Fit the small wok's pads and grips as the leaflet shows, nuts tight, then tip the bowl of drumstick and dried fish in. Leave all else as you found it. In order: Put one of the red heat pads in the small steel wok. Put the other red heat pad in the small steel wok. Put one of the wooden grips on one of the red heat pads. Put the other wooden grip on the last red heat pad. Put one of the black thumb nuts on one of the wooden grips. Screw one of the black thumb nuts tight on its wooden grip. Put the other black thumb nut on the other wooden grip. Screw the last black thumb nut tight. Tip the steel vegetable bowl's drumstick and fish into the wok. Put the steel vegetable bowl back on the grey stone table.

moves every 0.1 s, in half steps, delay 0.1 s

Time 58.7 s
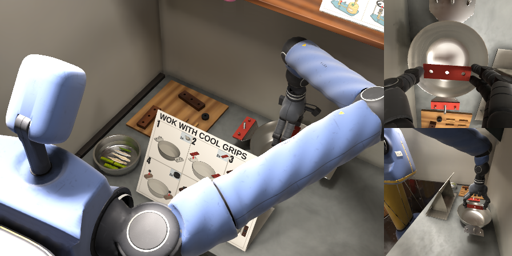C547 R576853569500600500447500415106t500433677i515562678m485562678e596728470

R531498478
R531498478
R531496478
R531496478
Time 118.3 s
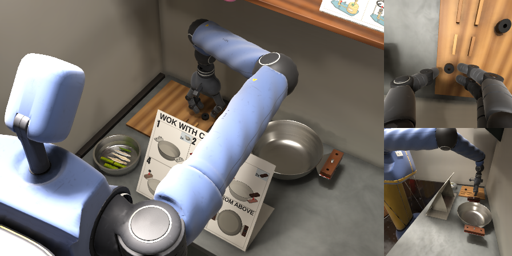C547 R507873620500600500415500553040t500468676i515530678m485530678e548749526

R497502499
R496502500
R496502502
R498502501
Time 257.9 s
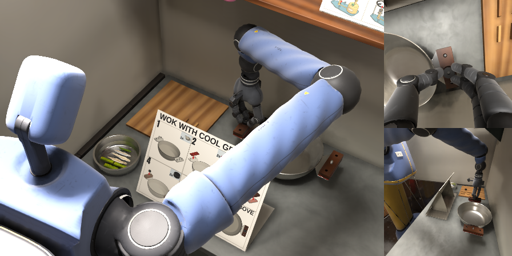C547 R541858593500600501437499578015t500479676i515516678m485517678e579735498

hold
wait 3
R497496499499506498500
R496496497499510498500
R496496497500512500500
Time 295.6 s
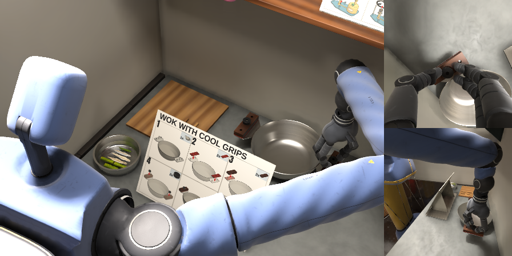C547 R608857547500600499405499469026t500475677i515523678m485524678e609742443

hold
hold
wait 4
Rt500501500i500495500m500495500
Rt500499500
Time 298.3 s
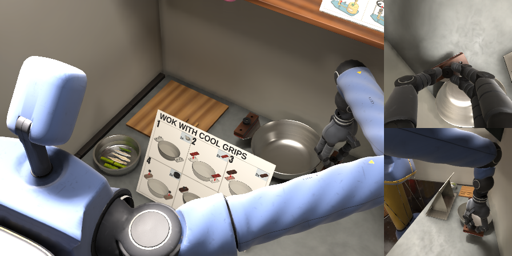C547 R608857547500600500407500463018t500475676i515516678m485515678e609742442

R499496498500512500500
R497496499499518498500
R497496499499520498500t500505499m500496499
R497496499500522500500t500504499
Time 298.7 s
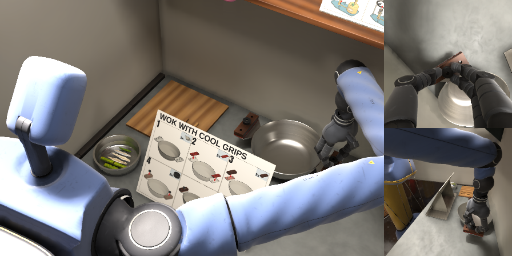C547 R608857547500600500404500471018t500475676i515516678m485515678e609743443

R497496499500522500500i500495499m500497499
R496496497500520500500
R497496499500520500500
R499496498500522500500
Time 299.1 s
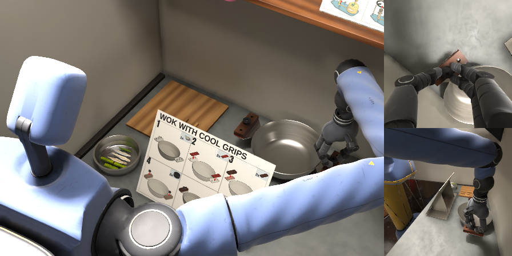C547 R608857547500600500401500486017t500475676i515515678m485515678e609744442

R497496499500522500500
R497496499500522500500
R497496499500520500500
R497496499500520500500
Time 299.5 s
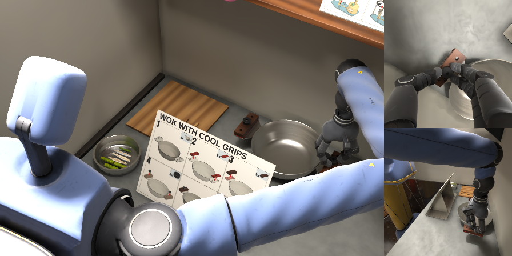C547 R608857547499600500400499505018t500475676i515515679m485515678e609745442

R497496499500522500500
R497496499499522498500
R497496499501520497500
R497496499502520499500
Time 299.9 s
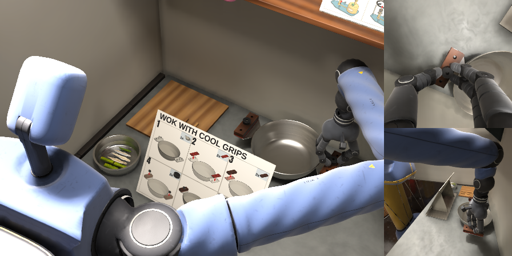C547 R608857547500600499402500521017t500475676i515515679m485515678e609746442

R499496498500522500500
R499496498500522500500
R497496499500520500500
R497496499500520500500
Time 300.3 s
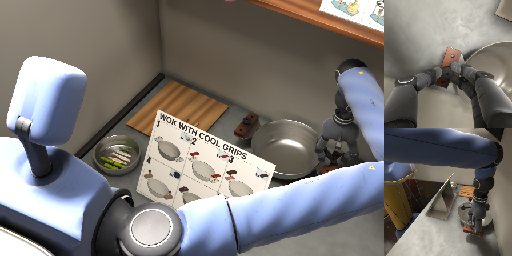C547 R608857547500600500407500537017t500475676i515515679m485515678e609747442

R497496499500522500500
R497496499500522500500
R497496499500520500500
R497496499500516500500
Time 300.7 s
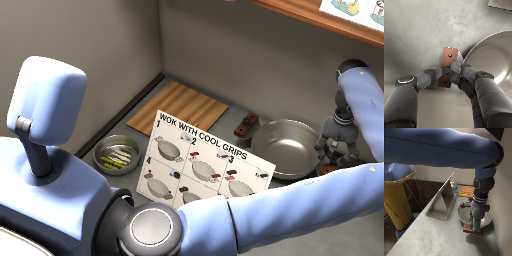C547 R608857547499600500413500550017t500475676i515515679m485515678e609748442

hold
hold
R497496499500504500500
R497496499500526500500
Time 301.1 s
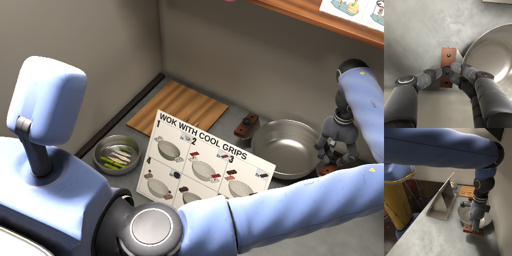C547 R608857547499600500417499556017t500475676i515515679m485515678e609749442

R497496499499552498500
R497496499499564498500t500505499i500495498m500496499
R497498499502566499500
R499496498502568499500t500506498i500494498
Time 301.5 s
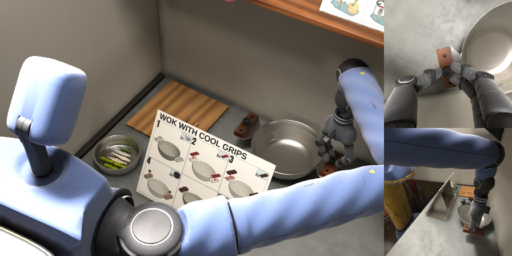C547 R608857547500600500445500583017t500475677i515515678m485515678e610751441

R499496498500568500500
R497498499500566500500
R497496499500566500500
R499496498500566500500
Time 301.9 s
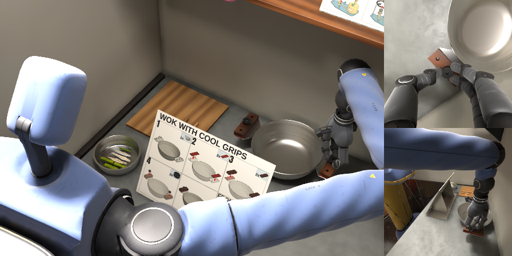C547 R608857547500600500487500599017t500476676i515515678m485515678e610753441

R499496498500566500500
R497496499500566500500
R497496499500566500500
R497496499500566500500
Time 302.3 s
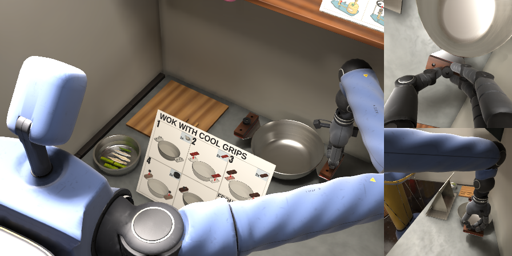C547 R608857547500600500543500590017t500475676i515515678m485515678e610757441

R499498498500566500500
R498496496500564500500
R496496497500542500500
hold
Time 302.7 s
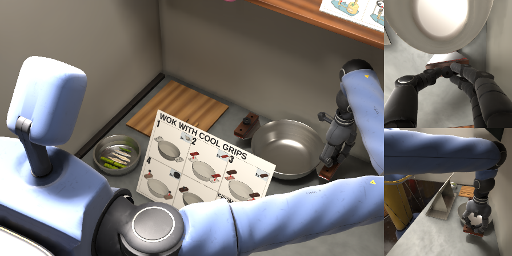C547 R608857547500600501577500563017t500475676i515515679m485515678e610758440

R497496499
Rt500504499i500496498m500498499
Rt500503499i500497499
Rt500501500i500499500m500499500
Rt500499500i500501500m500501500
Rt500498500i500502500m500502500
Rt500497500i500503500m500503500
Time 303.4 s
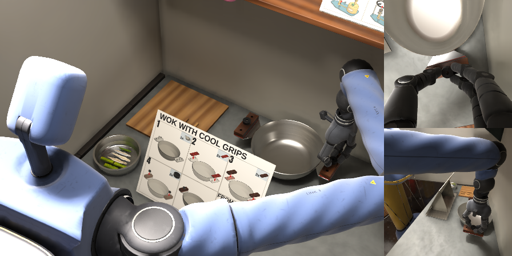C547 R608857547500600501581500558020t500474677i515516679m485516678e610758440

Rt500497500i500503500m500503500
Rt500499500i500503500m500503500
Rt500502500i500506500m500505500
Rt500504500m500505500
hold
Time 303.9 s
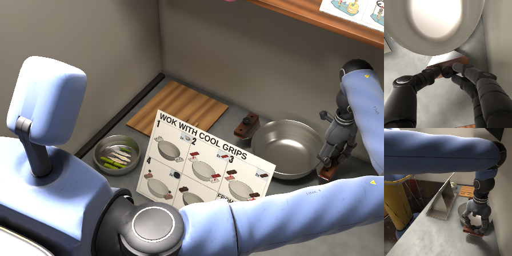C547 R608857547500600501581500558026t500473677i515522679m485521678e610758440

Ri500501499
hold
hold
hold
hold
hold
hold
Rt500502499
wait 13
Rt500502500
hold
hold
hold
Rt500502499
hold
hold
hold
hold
hold
hold
hold
hold
hold
hold
hold
hold
R497496499500516500500
R497496499500534500500
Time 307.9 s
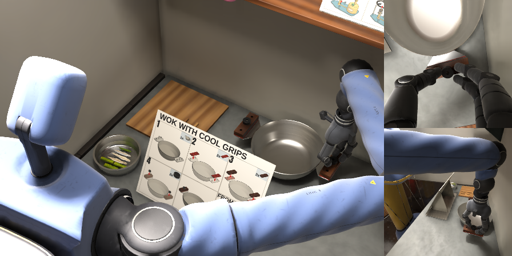C547 R608857547500600501581500558026t500475677i515523678m485524678e610758440

R497496499500538500500
R497496499500538500500
R497496499500538500500
R498496501500526500500
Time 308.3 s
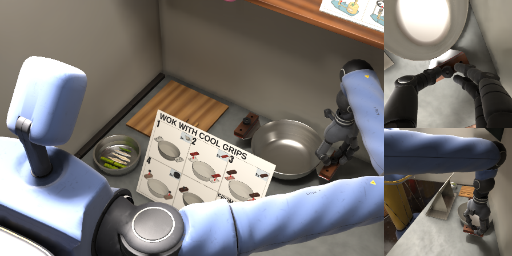C547 R608857547499600500595500531026t500475676i515523678m485524678e610758440

R500496500500510500500e498490505
hold
R497496499502500499500
hold
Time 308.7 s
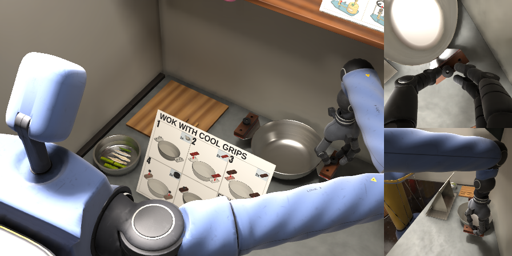C547 R609857547499600500597501523026t500475676i515523678m485524678e610756441

hold
Rt500500501i500497500m500496500
Rt500499500i500496500m500495500
Ri500496500m500495500
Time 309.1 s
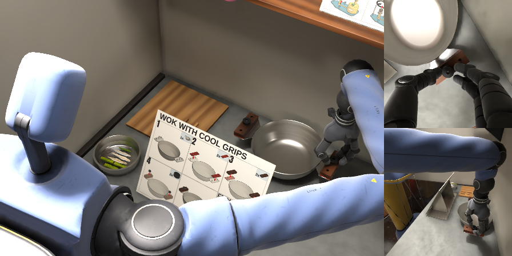C547 R609857547500600501597500523024t500475677i515521678m485521678e610756440

R497498499i500496500m500495500
Ri500496500m500495500
Ri500496500m500495500
Ri500501500m500495500
Rt500502500i500499500m500498499
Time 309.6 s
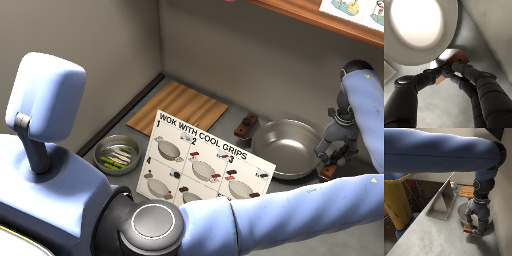C547 R609857547500600501597500523020t500474676i515518678m485515679e610756440

Rt500505499i500497499m500497498
Rt500504499
Rt500504499m500496499
hold
hold
hold
R497496499
hold
hold
R499496498500502500500
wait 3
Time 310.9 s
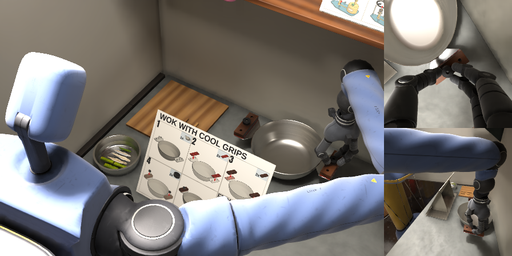C547 R609857547499600501597500522019t500475677i515517678m485515679e610756440

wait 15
Rm500498499
Rt500502500i500499500m500499500
Rt500499500i500501500m500501500
Rt500498500i500502500m500502500
Rt500497500i500503500m500503500
Ri500503500m500503500
Ri500503500m500503500
Rt500501500i500503500m500506500
Rt500503500i500503500
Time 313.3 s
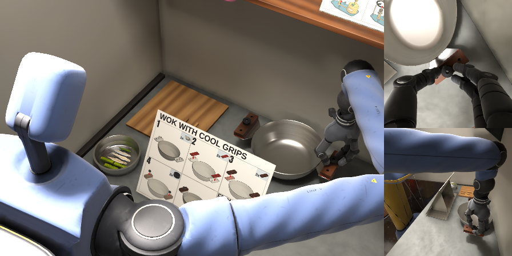C547 R609857547499600501597500522026t500472677i515521678m485519679e610756440

hold
hold
R497496499500496500500
R496496500500482500500
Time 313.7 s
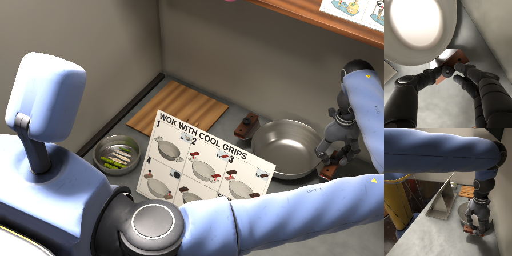C547 R609857547499600501597500524027t500474677i515524678m485523679e610756440

R495496498500468500500
R495496498500462500500
R495496498500462500500
R496498500500462500500
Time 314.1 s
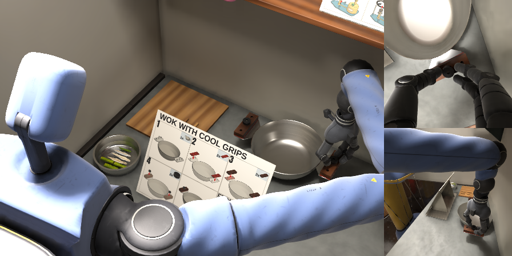C547 R608857547499600501589500545026t500475677i515524678m485524679e610756440

R497498499500466500500
R496496497500480500500
hold
hold
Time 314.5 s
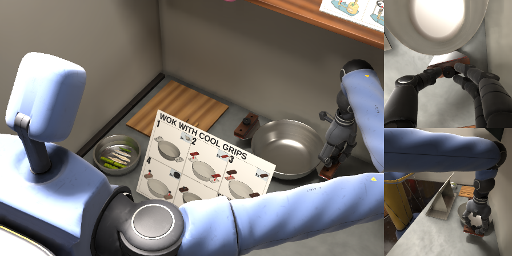C547 R608857547499600501578501562026t500475677i515524678m485524679e610755440

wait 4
Rt500506500i500495500m500494500
hold
Rt500506500i500495500m500494500
Rt500500499i500500499m500493499
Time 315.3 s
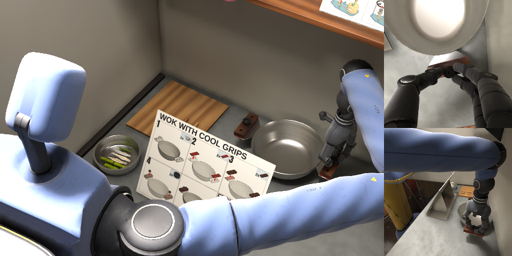C547 R608857547499600501579501562020t500478677i515521678m485520679e610755440

Rt500504498i500497499m500497498
Rt500507497i500495498m500495497
Rm500496498
Rt500506498i500497499
hold
hold
Ri500496499m500496499
hold
hold
Rt500506498
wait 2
R497496499500504500500t500507498
R497496499500524500500
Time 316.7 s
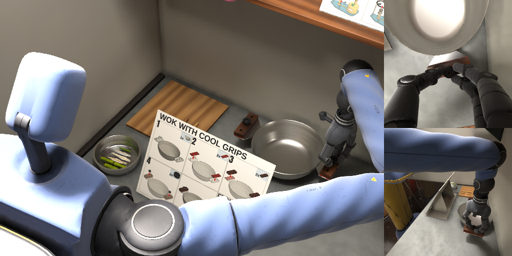C547 R608857547499600501579501562018t500479677i515520678m485518678e610755440

R497496499500544500500m500495498
R497496499499546498500
R497496499501528497500i500495499
R497496499502510499500
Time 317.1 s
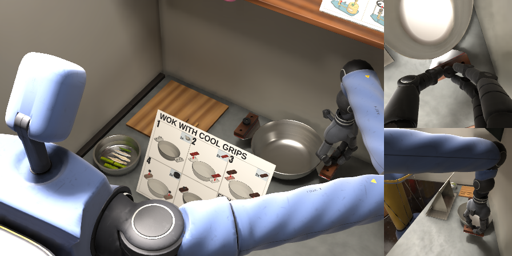C547 R608857547499600500592501540018t500479677i515520678m485518678e610757440

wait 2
Rt500505498i500497499m500497499
Rt500501500i500499500m500499500
Rt500499500i500501500m500501500
Rt500498500i500502500m500502500
Rt500497500i500504500m500504500
